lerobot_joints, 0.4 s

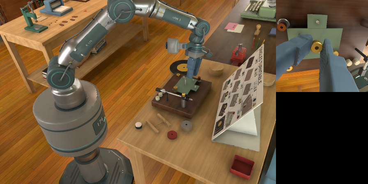R joints -24 46 74 -9 72 -120, 612 220 124, -12 -21 -97, -53 -82 24, 18. Torso joints 138. Base. Camera 662 -810 876, -24 73 -63, 97 23 -10
{"j1.pos": -24.0, "j2.pos": 45.9, "j3.pos": 73.6, "j4.pos": -8.8, "j5.pos": 71.7, "j6.pos": -119.6, "grip.pos": 21, "t1.pos": 138.2, "forward.pos": 0.0, "left.pos": 0.0, "turn_left.pos": 0.0}

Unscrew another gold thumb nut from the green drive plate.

{"j1.pos": -21.9, "j2.pos": 44.6, "j3.pos": 76.2, "j4.pos": 4.6, "j5.pos": 72.3, "j6.pos": -74.1, "grip.pos": 14, "t1.pos": 138.2, "forward.pos": 0.0, "left.pos": 0.1, "turn_left.pos": 0.0}
